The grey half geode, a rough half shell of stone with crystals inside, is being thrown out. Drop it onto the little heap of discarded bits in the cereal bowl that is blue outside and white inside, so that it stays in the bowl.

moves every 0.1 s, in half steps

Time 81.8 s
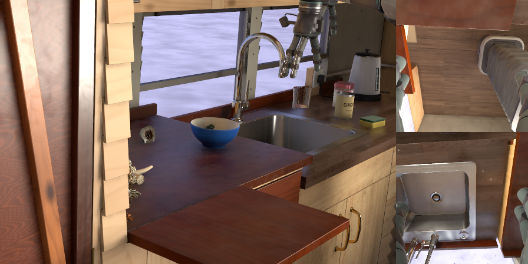C516 R607561779500600500438500422126t500425646i512574647m488574647e684544821 L577576680500600500563500578126t500575645i512426647m488426647e638531609

R504498501 L504496501t500499500i500501500m500501500
L502496502t500494500i500506500m500506500
L498498502500500502500t500488500i500512500m500512500
L489500505502500502500t500488500i500512500m500512500
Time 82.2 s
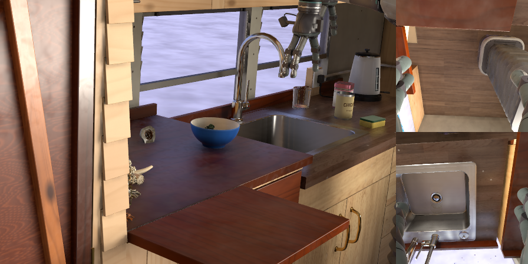C516 R607561779500600500437500422126t500425646i512574647m488574647e684544821 L576576680500600500563500578115t500567646i512435647m488435647e637530609

L481500507503500505500t500490500i500511500m500511500
L472502510505498507500t500493500i500504500m500504500
L462504513505498507500t500495500i500504500m500504500
L451506518505498509500t500503500
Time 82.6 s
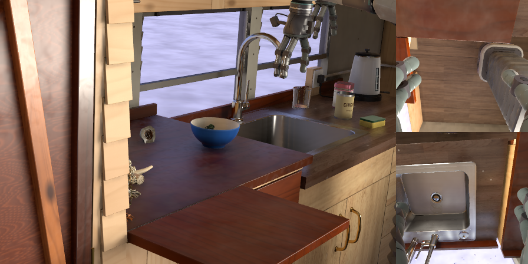C516 R607561779500600500437500422126t500425646i512574647m488574647e684544821 L570577682496600503562500578100t500558646i512441647m488441647e634531610

L443510520507498511500t500493502i500511501m500511501
L434512523508498513500t500500499i500502500m500502500
L428514524510500514500t500495500i500504500m500504500
L422516528510500514500t500487499i500509500m500509500e461506523
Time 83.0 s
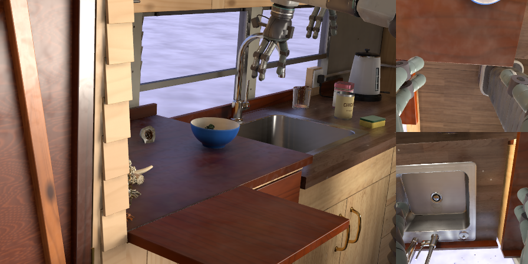C516 R607561779500600500438500422126t500425646i512574647m488574647e684544821 L555580687489599508561500579093t500556646i512447647m488447647e626533614

L419518529510498515500t500501499i500497499m500497499e460502527
L419520531510496515500e460506527
L421524534512498516500e460508529
L422528536512498516500e459510531
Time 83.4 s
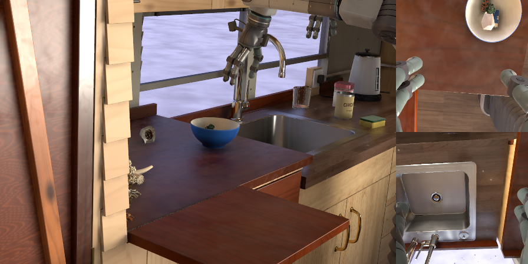C516 R607561779500600500438500422126t500425646i512574647m488574647e684544822 L535586695478596516560500580095t500556645i512445646m488445646e618533620

L424526536512498518500t500501500i500499500m500499500
L427528534510498515500
L429532535510498515500
L429538535512498516500
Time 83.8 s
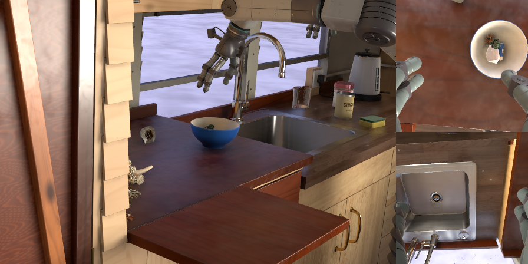C516 R607561779500600500438500422126t500425646i512574647m488574647e684544822 L518593703468592522558501581096t500557645i512444646m488444646e610535627

L433542533512498516500
L437546532510498515500
L441550532510498517500
L443550535510498515500
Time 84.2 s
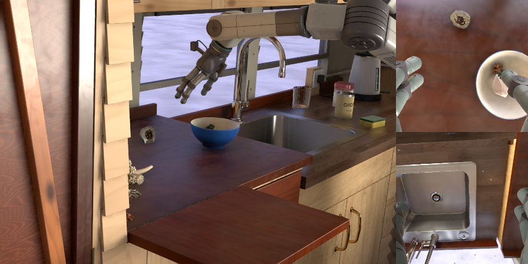C516 R607561779500600500438500422126t500425646i512574647m488574647e684544822 L504604709458586528557501582096t500557645i512444646m488444646e603539633

L447548533510498514500
L454542530508498513500
L462536525509498511500
L471526520507500509500
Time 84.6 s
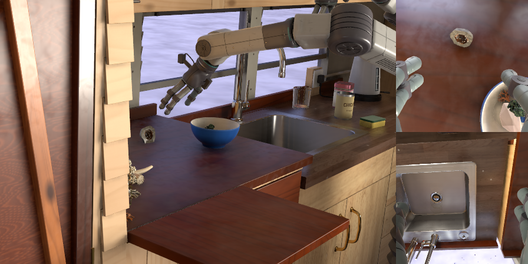C516 R607561779500600500438500422126t500425646i512574647m488574647e684544822 L493613715452581532556500583096t500557645i512444646m488444646e597544640

L480518515505500507500
L488510513503500506500
L493506507
L499500504502500502500
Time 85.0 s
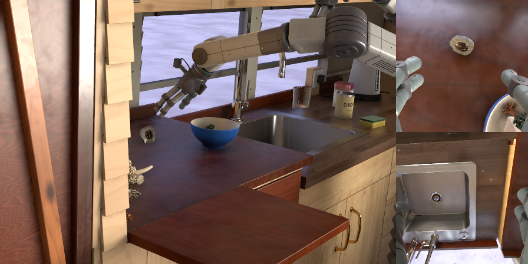C516 R607561779500600500438500422126t500425646i512574647m488574647e684544822 L490616717449579534556500583096t500557645i512444646m488444646e594546643

hold
hold
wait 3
L506492501
L508492501
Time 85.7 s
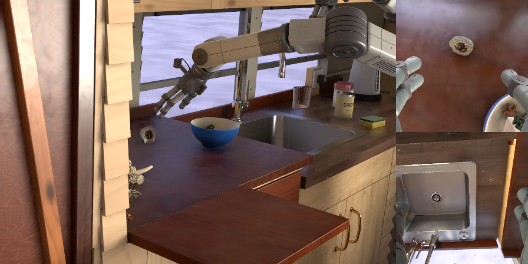C516 R607561779500600500437500422126t500425646i512574647m488574647e684544822 L490615718449579534556500583096t500557645i512444646m488444646e594546642

hold
hold
Lt500498500i500501500m500501500
L500498498t500494500i500506500m500506500
L498504498502502502500
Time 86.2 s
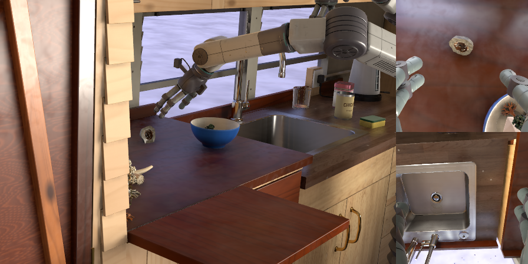C516 R607561779500600500438500422126t500425646i512574647m488574647e684544822 L490616717449579534556500583093t500555645i512445646m488445646e594546642

L492512501501504504500i500505500m500505500
L488520502501504504500
L483528508503506505500t500499500
L478532511505508505500t500501500i500503500m500503500
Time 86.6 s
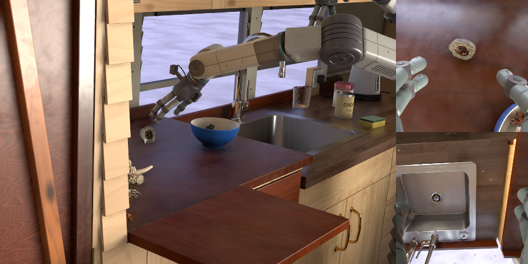C516 R607561779500600500438500422126t500425646i512574647m488574647e684544822 L487620718448577537559500581084t500551645i512450646m488450646e592550643

L474534513505510507500t500495500i500507500m500507500
L474534515505510509500t500499500i500502500m500502500
L475534519505508507500i500499500m500499500
L475534521505508507500
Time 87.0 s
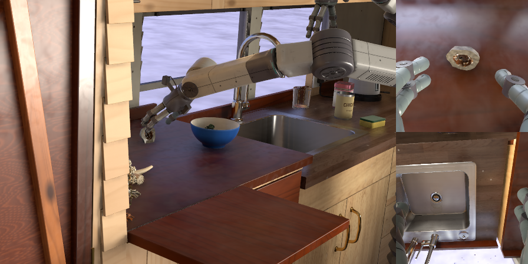C516 R607561779500600500438500422126t500425646i512574647m488574647e684544822 L480629722448573544565500576080t500550645i512453646m488453646e589559647

L475534521505510507500e481544534
L477534519507510507500e485528538
L481524520505508507500i500499500m500499500e486510544
L486522514503504506500e488500545
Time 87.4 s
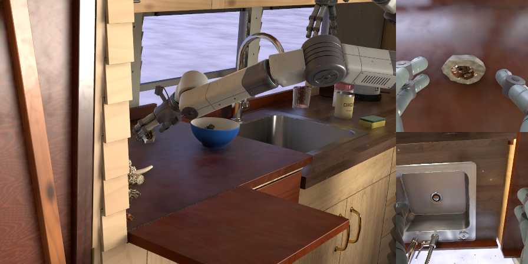C516 R607561779500600500438500422126t500425646i512574647m488574647e684544822 L475636726449570550569500572082t500550645i512452646m488452646e585565654

L492512511503502505500e491498535
L495506505501502504500e496500526
L500500502
hold
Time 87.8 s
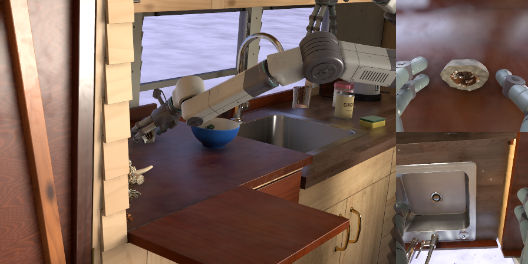C516 R607561779500600500437500422126t500425646i512574647m488574647e684544822 L473639728448568551570501571082t500550645i512451646m488451646e585563658

hold
L504496501
Lt500497500i500503500m500503500
L503496505t500495500i500506500m500506500
L503498506
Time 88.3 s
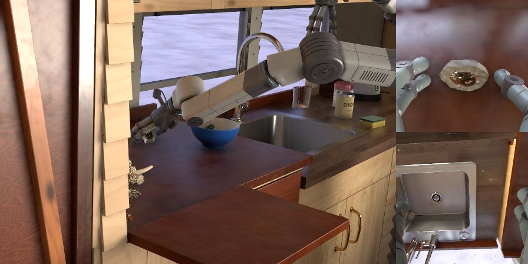C516 R607561779500600500438500422126t500425646i512574647m488574647e684544822 L473639728448568551570501571076t500547645i512454646m488454646e585564659

Li500505500m500505500
Lt500498500i500505500m500505500
Li500505500m500505500
Lt500497500i500505500m500505500
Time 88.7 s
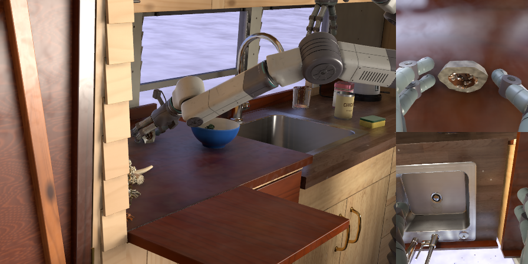C516 R607561779500600500437500422126t500425646i512574647m488574647e684544822 L472639729448568551570501571068t500545645i512460646m488460646e584564659

Lt500495500i500505500m500505500
Lt500495500i500505500m500505500
Lt500495500i500505500m500505500
Lt500495500i500505500m500505500
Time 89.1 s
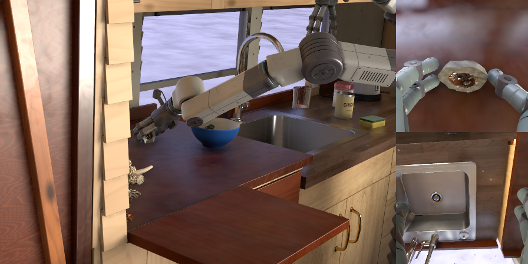C516 R607561779500600500438500422126t500425646i512574647m488574647e684544822 L473639729448568551570501571059t500540645i512465646m488465646e584564659

Lt500495500i500505500m500505500
Lt500495500i500505500m500505500
Lt500495500i500505500m500505500
Lt500495500i500505500m500505500
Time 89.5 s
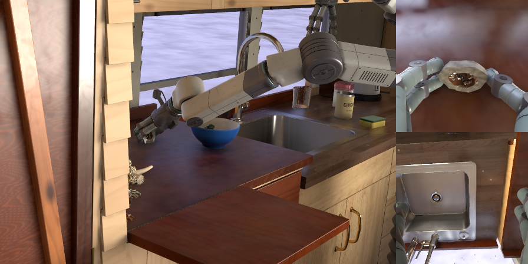C516 R607561779500600500437500422126t500425646i512574647m488574647e684544822 L472639728448568551570501571046t500534645i512471646m488470646e584564659

Lt500495500i500505500m500505500
Lt500495500i500505500m500500501
Lt500497500i500502500m500502500
L506492501t500491498i500506498m500507498
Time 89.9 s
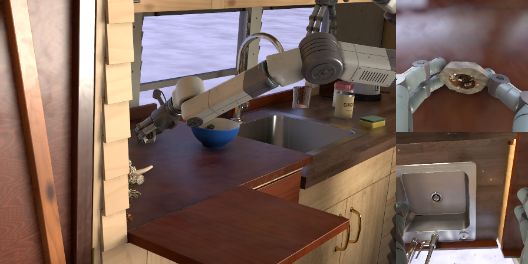C516 R607561779500600500438500422126t500425646i512574647m488574647e684544822 L473639729448568551570501571041t500531646i512473647m488471647e584564659

L506488501500500498500t500486496i500511497m500512497
L506480501498500498500t500485495i500512496m500513496
L506474501496500497500t500489497i500509498m500512497
L508468499495500495500t500492498i500507499m500509498
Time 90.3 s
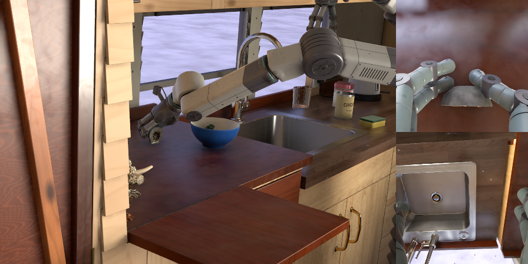C516 R607561779500600500437500422126t500425646i512574647m488574647e684544822 L473636729449570550570501571015t500516641i512485643m488484644e585561660

L510462497495500493500t500494499i500506499m500507499
L516454500493500493500t500507504i500495503m500496503e502462527
L522452499491500491500t500504504i500498503m500494503e511452526
L530448502489500490500t500503504i500498503m500493503
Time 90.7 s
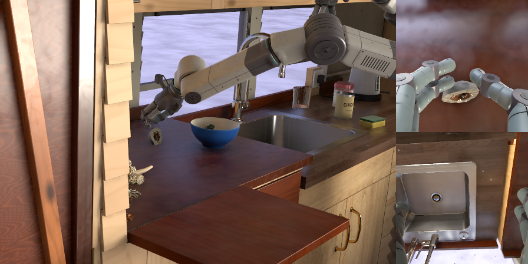C516 R607561779500600500438500422126t500425646i512574647m488574647e684544822 L476628728453575546570500571018t500518644i512484646m488482646e586552663

L538446501489500490500i500502501
L544450500489500488500t500497501i500504501e517454510
L547458498488500486500t500495500i500504500e513466506
L548462501487500488500t500495500i500505500e514470502
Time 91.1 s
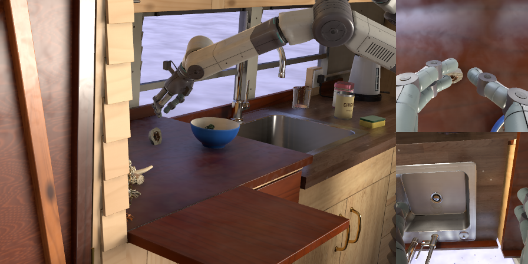C516 R607561779500600500437500422126t500425646i512574647m488574647e684544822 L485619728459582540570500571014t500514646i512488647m488480647e590541664

L552464503487500488500t500495500i500506500e514472498
L558466502488500486500t500495500e515476494
L560462502488500486500t500495500i500505500e515476490
L562470504489500488500t500495500i500505500e512482489
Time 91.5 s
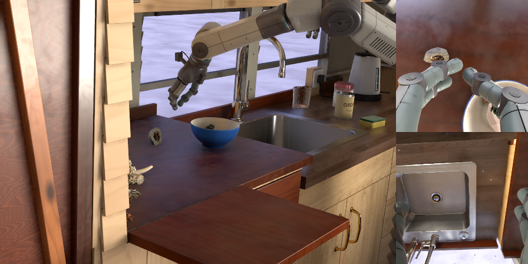C516 R607561779500600500438500422126t500425646i512574647m488574647e684544822 L496613728467588533570500571005t500509646i512493647m488480647e594534662

L564470507489500488500t500497499i500503499m500503499e512484489
L564480505487500488500t500492496i500507497m500509498e507492491
L562484504487500488500t500498500i500501500m500505500e506496489
L563490500490500486500m500504501e502500486
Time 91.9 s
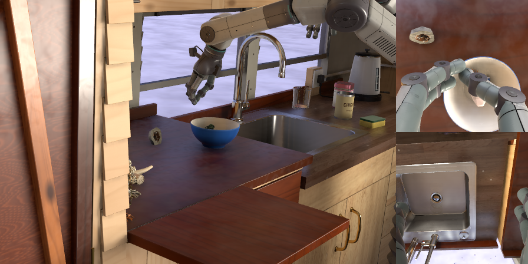C516 R607561779500600500437500422126t500425646i512574647m488574647e684544821 L509609729474593525570501571000t500505645i512496646m488486646e597531658

L561498496490500486500m500503501e500504484
L557506496489500488500m500504501e501502494
L548508501491500491500m500505500e501498504
L542512500491500491500m500506500e497504504
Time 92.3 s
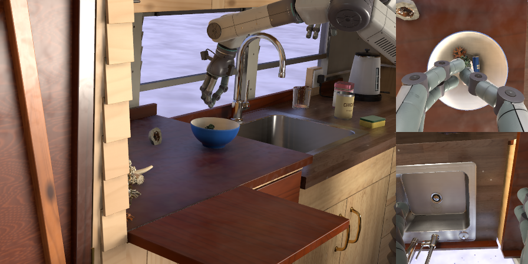C516 R607561779500600500437500422126t500425646i512574647m488574647e684544822 L520611728481596519570500571000t500505646i512495647m488490647e599530655

L532514500493500493500m500506500e492512497
L525514497495502495500m500503499
L517512496497500495500t500494498i500505498m500504498
L512506498496500497500t500491496i500508497m500505497
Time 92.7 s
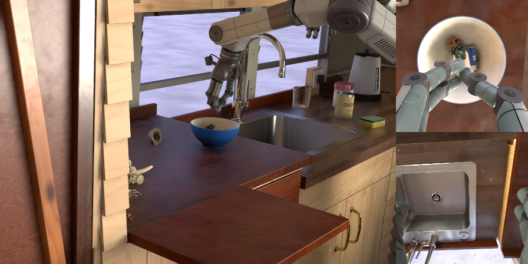C516 R607561779500600500438500422126t500425646i512574647m488574647e684544821 L524615728485598515570500571000t500504645i512496647m488494646e598531654

L510504499498500498500t500487493i500511495m500508496
Lt500495497i500505497m500503498
Lt500500499i500502499m500499500
hold
Lt500499499m500500501
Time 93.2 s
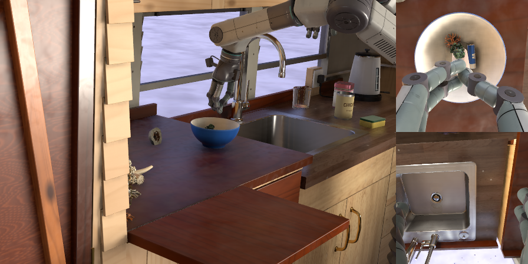C516 R607561779500600500437500422126t500425646i512574647m488574647e684544822 L525615728485598515570500571000t500504644i512496647m488494646e598531654

Li500501499
L502494500t500509502i500491501m500491502
L500494500500500502500t500525503i500476502m500478502
L498492498t500536502i500462501m500464501
L495492495502500502500i500469500m500471500
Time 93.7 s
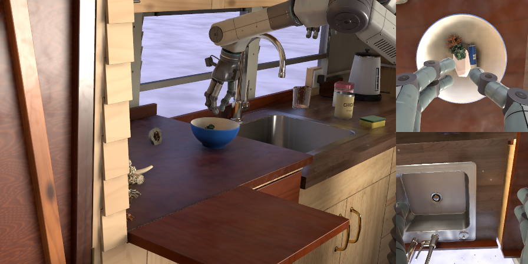C516 R607561779500600500438500422126t500425646i512574647m488574647e684544821 L524615728485598515570500571030t500524647i512478648m488476648e598531654

L489492494503498505500t500523498i500476498m500478498
L485492494505498507500
L481490493505498507500m500494499
L479490493505496507500
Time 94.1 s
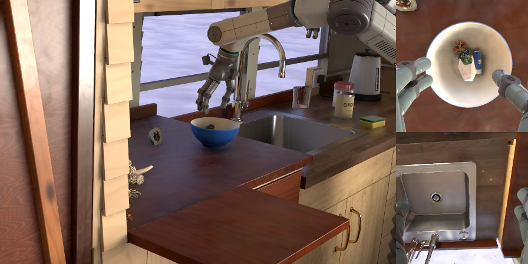C516 R607561779500600500437500422126t500425646i512574647m488574647e684544821 L521614727482597517570500572073t500545646i512455647m488456647e598532652

L475490493505496507500
L471490492505496509500
L465490493507496511500
L463490493509496511500
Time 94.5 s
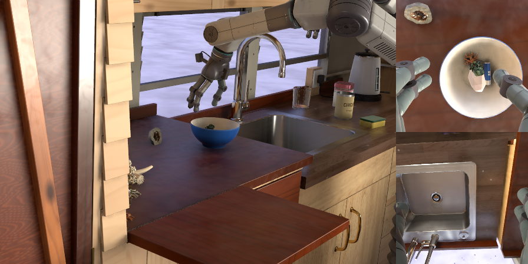C516 R607561779500600500438500422126t500425646i512574647m488574647e684544822 L514613725476595520567501574076t500547645i512454647m488454647e597533651

L461492493509496511500
L459496492509496511500
L461498493509496511500
L463500493509494511500
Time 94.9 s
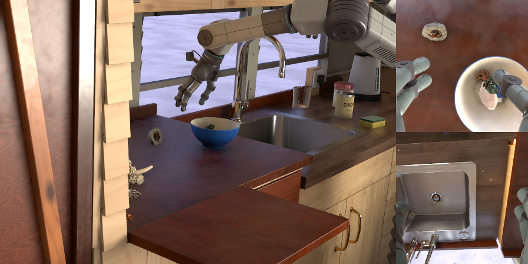C516 R607561779500600500438500422126t500425646i512574647m488574647e684544822 L504612723467591526565502576076t500547645i512454647m488454647e596537650

L463506493509494511500
L462510495509496511500
L462512497509496511500
L464512501509496511500
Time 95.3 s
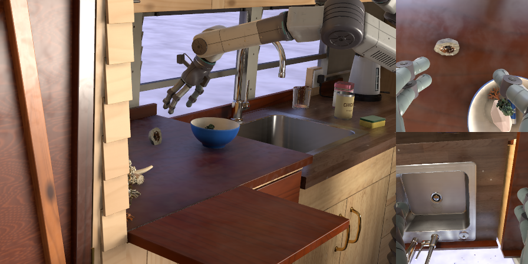C516 R607561779500600500437500422126t500425646i512574647m488574647e684544822 L495614722460586530562502578076t500547645i512454647m488454647e594541650

L467518502509496511500
L469522502508496513500
L474528500508494513500
L478532501509494511500
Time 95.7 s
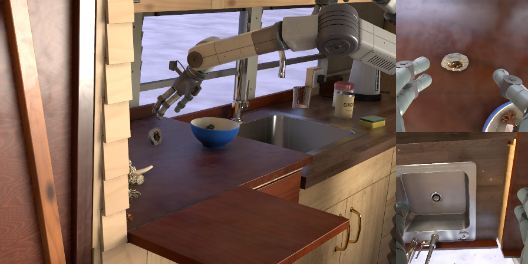C516 R607561779500600500438500422126t500425646i512574647m488574647e684544822 L487620723452581534559502581076t500547645i512454647m488454647e591546651

L481536504509496511500
L483536504509496511500
L488536502509496511500
L490534503507496509500
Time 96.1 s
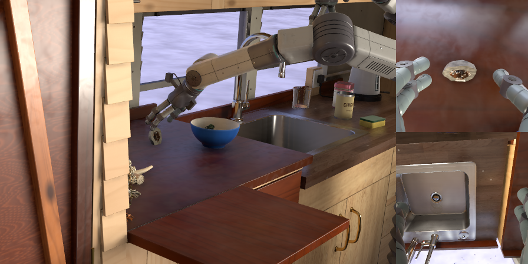C516 R607561779500600500438500422126t500425646i512574647m488574647e684544822 L482628724445575537556501583076t500547645i512454647m488454647e589552651

L494530503507496509500
L497524504507496509500
L499520504505498507500
L501516504503498506500
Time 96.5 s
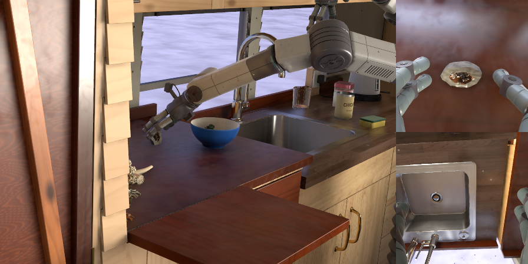C516 R607561779500600500438500422126t500425646i512574647m488574647e684544822 L480634724440571538554501584076t500547645i512454647m488454647e588556652

L502512502503498505500
L504508503
L502502500502500502500
L504498503
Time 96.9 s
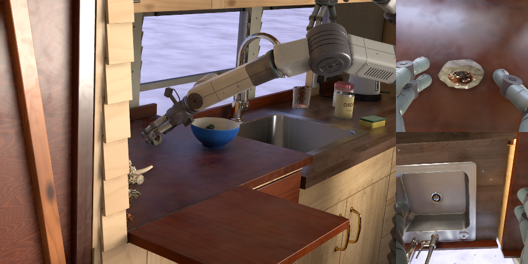C516 R607561779500600500437500422126t500425646i512574647m488574647e684544822 L480637725438568539554500584076t500547645i512454647m488454647e587557652

L504498501
L504496501
hold
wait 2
L506498501t500497500i500503500m500503500
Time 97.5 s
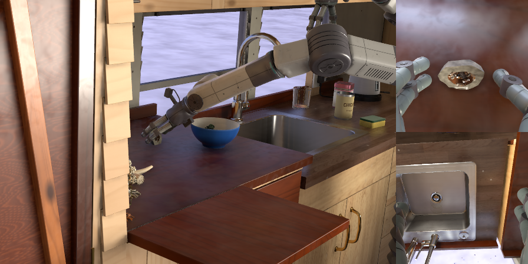C516 R607561779500600500437500422126t500425646i512574647m488574647e684544822 L480637725438568539554500584076t500547645i512454647m488454647e587558652

L506500501t500495500i500505500m500505500
Lt500495500i500505500
Lt500495500i500505500m500505500
Lt500495500i500505500m500505500
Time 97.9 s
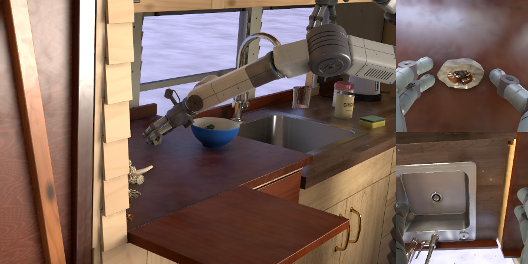C516 R607561779500600500437500422126t500425646i512574647m488574647e684544822 L480638725438568539554500584067t500543645i512458647m488458647e587558652

Lt500495500i500505500m500505500
Lt500495500i500505500m500505500
Lt500495500i500505500m500505500
Lt500495500i500505500m500505500
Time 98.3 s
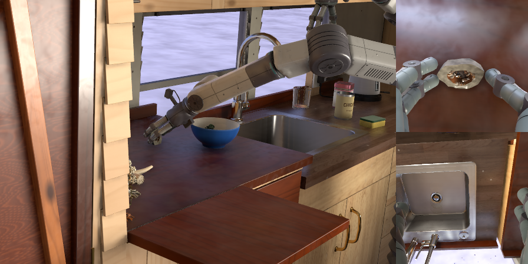C516 R607561779500600500438500422126t500425646i512574647m488574647e684544822 L480638725438568539554500584055t500536645i512464647m488464647e587558652

Lt500495500i500505500m500505500
Lt500495500i500505500m500505500
Lt500499500i500505500m500500499
Lt500501500i500505500
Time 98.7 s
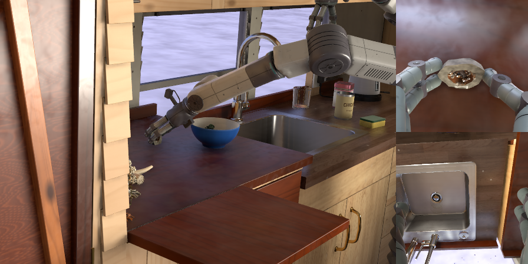C516 R607561779500600500438500422126t500425646i512574647m488574647e684544822 L480638725438568539554500584048t500533646i512469647m488467647e587558652

Li500505500
Lt500497500i500501500m500502500
Lt500492499i500503499m500505500
Lt500488497i500506498m500508499
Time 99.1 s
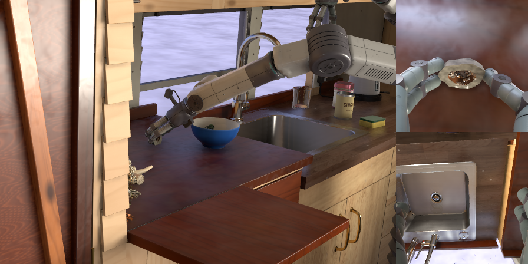C516 R607561779500600500438500422126t500425646i512574647m488574647e684544822 L480638725438568539554500584048t500534646i512471647m488466646e587558652

Lt500488497i500508498m500509499
Lt500488497i500509498m500510498
Li500508498m500510498
hold
hold
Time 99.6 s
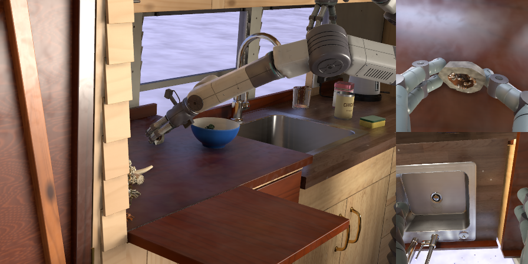C516 R607561779500600500438500422126t500425646i512574647m488574647e684544822 L480638725438568539554500584041t500529645i512474646m488469646e587558652

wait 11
L506492501
L506488499
L506482499498500498500
L504476499497500495500
